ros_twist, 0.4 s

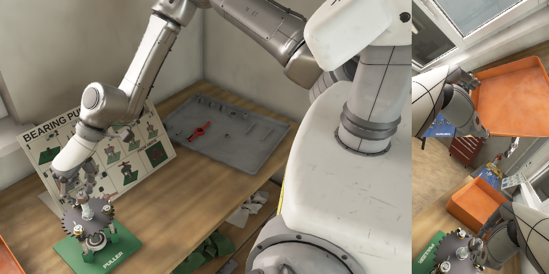R 594 14 215, 4 2 -100, 32 95 3, 15, tips 15 28 134, 16 72 135, 7 47 72, -11 45 64. L 596 375 341, 0 0 -100, -99 -11 0, 104, tips 9 10 133, 25 -112 135, 6 -113 135, -11 -113 131. Base. Camera 88 408 854, 33 -70 -63, -91 -42 0

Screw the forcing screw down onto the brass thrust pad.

right_twist: {linear: {x: -0.001, y: 0.000, z: 0.000}, angular: {x: 0.00, y: -0.01, z: 1.65}}
right_gripper: {position: 0.015}
right_thumb: {thumb_x: 0.000, thumb_y: 0.000, thumb_z: 0.000}
right_index: {index_x: 0.000, index_y: 0.000, index_z: 0.000}
right_middle: {middle_x: 0.000, middle_y: 0.000, middle_z: 0.005}
right_ring: {ring_x: 0.000, ring_y: -0.001, ring_z: 0.006}
left_twist: {linear: {x: 0.000, y: 0.001, z: -0.001}, angular: {x: 0.00, y: 0.00, z: 0.00}}
left_gripper: {position: 0.104}
left_thumb: {thumb_x: 0.000, thumb_y: 0.000, thumb_z: 0.000}
left_index: {index_x: 0.000, index_y: 0.000, index_z: 0.000}
left_middle: {middle_x: 0.000, middle_y: 0.000, middle_z: 0.000}
left_ring: {ring_x: 0.000, ring_y: 0.000, ring_z: 0.000}
cmd_vel: {linear: {x: 0.000, y: 0.000}, angular: {z: 0.000}}
